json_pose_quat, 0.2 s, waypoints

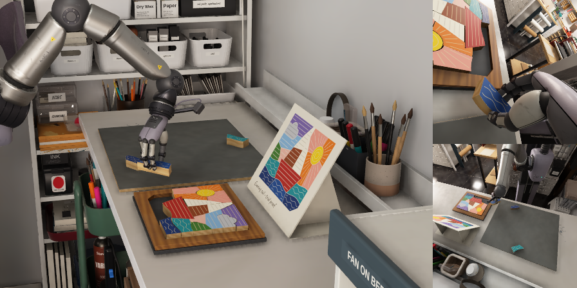R 353 -390 74, 5 2 -100, -91 -41 -5, 25, tips 12 21 105, 19 59 105, 5 58 105, -8 36 47. Base. Camera -482 -1798 675, 55 77 -32, 81 -59 0
{"arm": {"position": [0.353, -0.390, 0.074], "rotation": [0.021, -0.841, 0.541, -0.015], "gripper": 0.025, "thumb": [0.012, 0.021, 0.105], "index": [0.019, 0.059, 0.105], "middle": [0.005, 0.058, 0.105], "ring": [-0.008, 0.036, 0.047]}, "base": [0.000, 0.000, 0.000]}

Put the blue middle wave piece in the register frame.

{"arm": {"position": [0.311, -0.468, 0.074], "rotation": [0.022, -0.734, 0.679, -0.019], "gripper": 0.010, "thumb": [0.013, 0.032, 0.102], "index": [0.019, 0.052, 0.104], "middle": [0.005, 0.054, 0.103], "ring": [-0.008, 0.035, 0.048]}}
